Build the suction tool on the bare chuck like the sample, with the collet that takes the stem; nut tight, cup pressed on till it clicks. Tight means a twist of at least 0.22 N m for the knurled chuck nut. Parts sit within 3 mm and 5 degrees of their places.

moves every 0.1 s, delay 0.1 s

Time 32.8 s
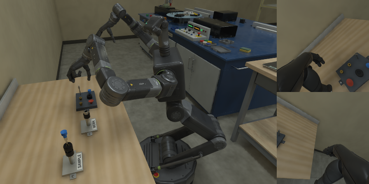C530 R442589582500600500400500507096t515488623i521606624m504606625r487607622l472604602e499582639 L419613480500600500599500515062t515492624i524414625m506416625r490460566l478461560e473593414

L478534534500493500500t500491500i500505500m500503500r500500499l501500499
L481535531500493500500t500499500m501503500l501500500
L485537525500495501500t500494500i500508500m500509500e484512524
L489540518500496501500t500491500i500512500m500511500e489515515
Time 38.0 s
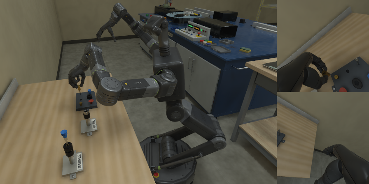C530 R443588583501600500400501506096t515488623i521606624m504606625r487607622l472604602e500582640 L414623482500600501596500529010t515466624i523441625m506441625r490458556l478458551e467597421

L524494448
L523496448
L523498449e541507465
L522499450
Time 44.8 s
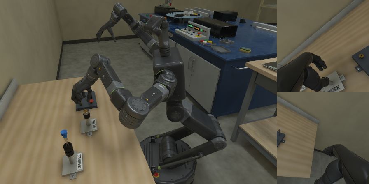C530 R443588582501600500400501507096t515488623i521606624m504606625r487607622l472604602e499583640 L427627452500600501595500531027t515475624i524432625m506432625r490459561l478460555e490604396

L481501552500501501500t500502500i500498500m500498500
L481500551500501501500i500498500m500499500r500500502
L481500552t500497500i500503500m500503500r500501503l501501503
L481500552500501500500t500495500i499501500m500501500l501501502
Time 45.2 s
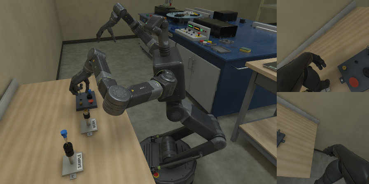C530 R443588583501600500400501506096t515488623i521606624m504606625r487607622l472604602e500582640 L419627474500600500596500529036t515479624i524428625m506428625r490459563l478460557e474600411

L481501551t500498500i500501500m500501500l501500502e472493544
L481501551500501501500t500499500e475494546
L482501549t500495499i500503500m500503500r500500499l500500499e479495545
L483505545t500496500i500504500m500504500r500500501l500501500e483498542
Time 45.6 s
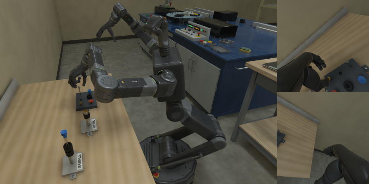C530 R443588583501600500400501506096t515488623i521606624m504606625r487607622l472604602e500582640 L411628495500600500596500528031t515475624i524429625m506430625r490460566l479461560e461597430

L485509539501501501500i500505500m500504500r500500501
L490510526t500498500i500501500m500501500r499500500l500500501
L495511513t500500501i500501500m500501500
L498507503t500497500i500501500m500501500l500499500
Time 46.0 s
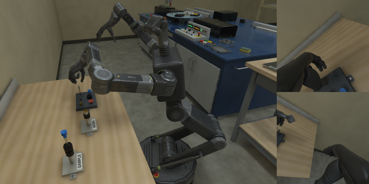C530 R443588583501600500400501506096t515488623i521606624m504606625r487607622l472604602e500582640 L405631511500600500596500528023t515472624i524434625m506434625r490460566l479462560e456597445

L500503500t500501500
L501500499500500500500r501500500
hold
hold
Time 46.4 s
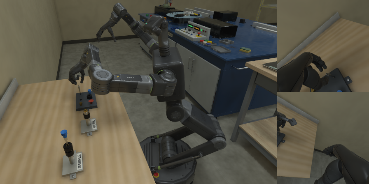C530 R443588583501600500400501506096t515488623i521606624m504606625r487607622l472604602e500582640 L404634513500600501596500527022t515471624i524435625m506435625r490460566l478461560e455599446

hold
hold
L501499498
L501499497
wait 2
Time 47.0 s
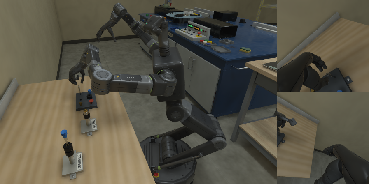C530 R443588583501600500400501506096t515488623i521606624m504606625r487607622l472604602e500582640 L404634513500600500596500527022t515472624i524435625m506435625r490460566l479461560e455599446

hold
L502508499
L501516499t500497500i500502500m500502500
L501519498i500501500m500501500
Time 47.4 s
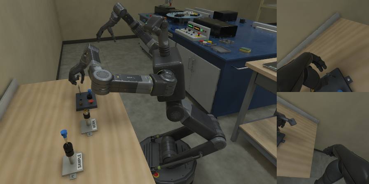C530 R443588583501600500400501506096t515488623i521606624m504606625r487607622l472604602e500582640 L404635512500600500596500527022t515472624i524435625m506435625r490460566l479461560e455599445

L500515499t500493498i499503499m500502499r500500498l500500498
L501510499t500496500i500504500m500504500r499500500l501500500
Lt500497500l500500501
L501500499500499500500t500499501i500503501m500504501r500500501
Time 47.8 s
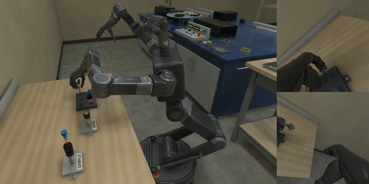C530 R443588583501600500400501506096t515488623i521606624m504606625r487607622l472604602e500582640 L404642512500600500596500527013t515466623i523438625m506437625r490460565l479461559e455603445

Lt500497500i500504500m500504500
Lt500496500i500505500m500505500
L501498499500501501500t500496500i500506500m500505500
Lt499500500i500506500m500505500
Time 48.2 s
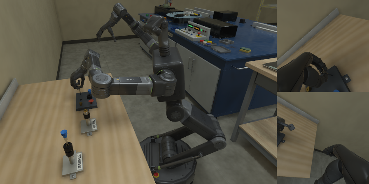C530 R443588583501600500400501506096t515488623i521606624m504606625r487607622l472604602e500582640 L404642512500600500596500528006t515464624i524443626m506443625r490460566l478461560e455603445

Lt500499499i500502499m500501499
Lt501493498i499502499m500502499r500500499l501500499
Lt501489497i499501499m500502498r500500497l501500497
Li499503499
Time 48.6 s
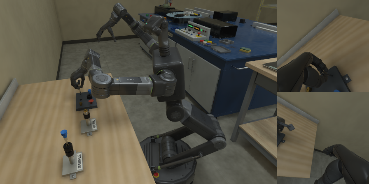C530 R443588583501600500400501506096t515488623i521606624m504606625r487607622l472604602e500582640 L404642512499600500596501527004t515464624i524446626m506445625r490460566l479461560e455603444

L501495499t501492498i499505498m499504498r500500497l501500497
L501487499r500500497
L501477499r500500497l500500498
L501469499r500500497l500500498e502483504
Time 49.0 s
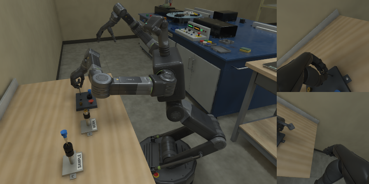C530 R443588583501600500400501506096t515488623i521606624m504606625r487607622l472604602e500582640 L404640512499600500596500527001t515462624i524445626m506445625r490460562l479460556e455602445

L503461496e504478502
L505451490r500499498l500499498e506475499
L509449479e509478489
L513454466e514479476
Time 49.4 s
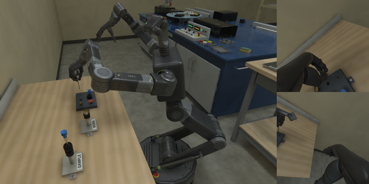C530 R443588583501600500400501506096t515488623i521606624m504606625r487607622l472604602e500582640 L405625511499600500596501527001t515461624i524446625m506445625r490460559l479460554e457594445

L518467456r499499499l500499499e521480464
L521477449e524486457
L523487445500500499500e526496453
L523494444t500493498r500499499l500500499
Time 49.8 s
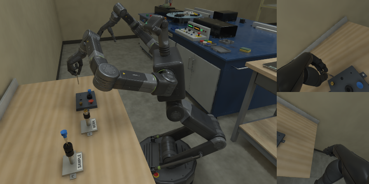C530 R443588583501600500400501506096t515488623i521606624m504606625r487607622l472604602e500582640 L410611497499600500596501527001t515461624i524446625m506445625r490459558l478459552e464586431

L523496445
L524498445
L524498444
L524498444
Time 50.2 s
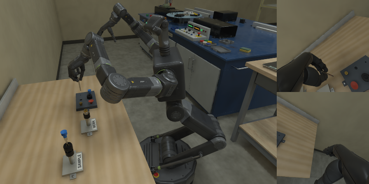C530 R443588583501600500400501506096t515488623i521606624m504606625r487607622l472604602e500582640 L419608474499600501596500527001t515461624i524446625m506445625r490458557l478459551e476590412

L523498445
L522499448e538513471
L518504457e536511476
L514510469e528513482
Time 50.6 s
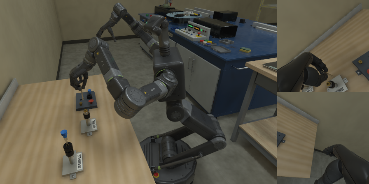C530 R443588582501600500400501506096t515488623i521606624m504606625r487607622l472604602e500582640 L429608448500600501596500527001t515461624i524446625m506445625r490458557l478459551e492597397

L509513482
L504511493
L501506499
hold
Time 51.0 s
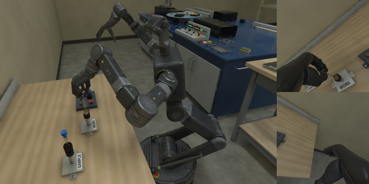C530 R443588582501600500400501506096t515488623i521606624m504606625r487607622l472604602e500582640 L432613439500600501596500527001t515461624i524446625m506445625r490458557l478459551e500601391

hold
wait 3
L501499501
L501499502
hold
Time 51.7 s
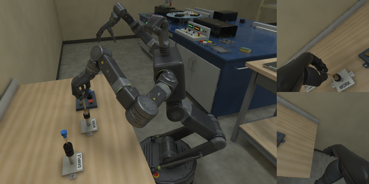C530 R443588583501600500400501506096t515488623i521606624m504606625r487607622l472604602e500582640 L432614439500600500596500527001t515461624i524446625m506445625r490458557l478459551e500601391

hold
hold
L502499501t502493498r500499500
L501501501
L501503501
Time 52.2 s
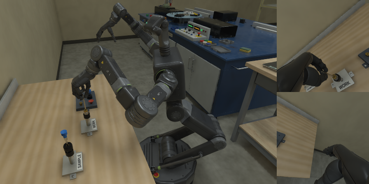C530 R443588582501600500400501506096t515488623i521606624m504606625r487607622l472604602e500582640 L432614440500600500596500527001t515461624i524446625m506445625r490458556l478459551e500601391

L501504501
L501504501
L501504500
hold
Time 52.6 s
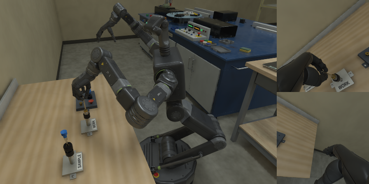C530 R443588583501600500400501506096t515488623i521606624m504606625r487607622l472604602e500582640 L432616440500600500596500527001t516461624i524446625m506445625r490457557l478459551e500602391

L502500500
hold
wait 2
L501503501
L501507501
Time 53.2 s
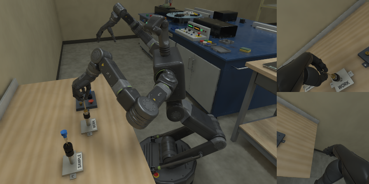C530 R443588583501600500400501506096t515488623i521606624m504606625r487607622l472604602e500582640 L432617440500600500596500527001t516461624i524446625m506445625r490457557l478459551e501602391

L502511500
L502511500
L501510500
L501507500t500494498i499503499m500502499
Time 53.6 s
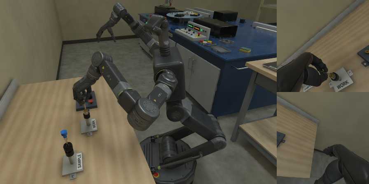C530 R443588582501600500400501506096t515488623i521606624m504606625r487607622l472604602e500582640 L433621440500600500596500527001t516461624i524446625m506445625r490457557l478459551e502604390

L501504500500499500500t500498500i500501500m500501500
Lt500501500i500499500m500499500
L501499501500498500500t500501500i500499500m500499500
L501497501t500502500i500498500m500498500
